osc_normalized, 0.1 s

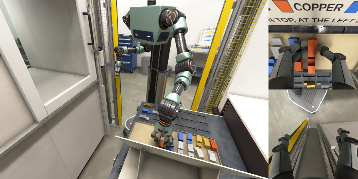R 207 -221 115, 0 0 -100, 85 52 0, 126, tips 0 -75 146, 12 74 147, -12 74 147. L 447 532 42, 0 0 -100, 52 -86 0, 20, tips 0 17 144, 12 -20 146, -12 -20 146. Base. Camera 833 766 620, -55 -66 -51, -78 63 2

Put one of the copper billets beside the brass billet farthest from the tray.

[0.000, 0.000, 0.000, 0.000, 0.000, 0.000, -1.00, 0.000, 0.000, 0.000, 0.000, 0.000, 0.000, 0.000, 0.000, 0.000, 0.000, 0.000, 0.036, 0.000, 0.000, 0.000, 0.92, 0.000, 0.000, 0.000, 0.000, 0.007, -0.002, 0.000, 0.000, 0.000, 0.000, 0.000, 0.000]
